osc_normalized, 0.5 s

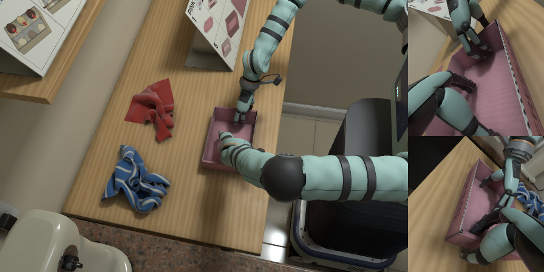R 482 -68 28, -5 -11 -99, 36 92 -12, 36, tips 13 20 105, 18 61 106, 4 76 105. L 517 67 12, 2 -2 -100, -51 86 -3, 81, tips 13 7 102, 18 -90 104, 4 -88 106. Base. Camera 384 588 1038, 19 -47 -86, -97 -22 -9

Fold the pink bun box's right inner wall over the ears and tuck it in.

[0.000, 0.003, -0.012, 0.000, 0.001, 0.006, 0.29, 0.001, 0.028, 0.000, 0.000, 0.000, 0.000, 0.000, 0.000, 0.000, 0.000, 0.000, 0.000, 0.000, 0.000, 0.000, -0.70, 0.000, 0.000, 0.000, 0.000, 0.000, 0.000, 0.000, -0.008, 0.000, 0.000, 0.000, 0.000]
